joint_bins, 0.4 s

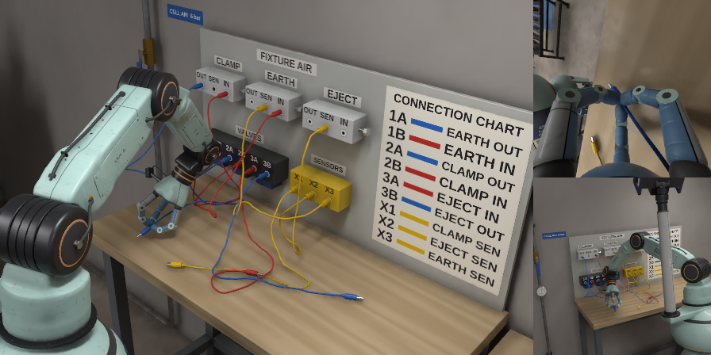R joints -24 57 74 23 74 29, 382 300 28, -61 19 -77, 74 -23 -64, 5, tips 0 -12 130, 6 2 132, -12 6 131. Torso joints 280. Base. Camera -397 -860 880, 64 61 -46, 69 -72 0

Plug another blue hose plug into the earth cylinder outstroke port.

128 125 129 128 129 129 0 128 130 128 128 128 128 129 128 128 128 128 128 128
